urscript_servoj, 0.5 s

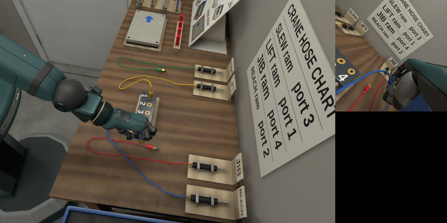R joints 17 12 113 -2 -8, 629 -165 94, 30 -18 -94, 93 -17 33, 3, tips 18 33 106, 18 58 108, 7 45 64. Torso joints 469. Camera 614 -436 653, 15 55 -83, 99 -9 11
servoj([0.3002, 0.2041, 1.9800, -0.0324, -0.1383])
rq_move(246)
set_thumb([0.018, 0.033, 0.106])
set_index([0.018, 0.058, 0.108])
set_middle([0.007, 0.045, 0.064])
set_torso([0.469])

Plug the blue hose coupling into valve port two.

servoj([0.2172, 0.1960, 2.0027, -0.0404, 0.2781])
rq_move(255)
set_thumb([0.018, 0.040, 0.103])
set_index([0.020, 0.050, 0.103])
set_middle([0.007, 0.045, 0.063])
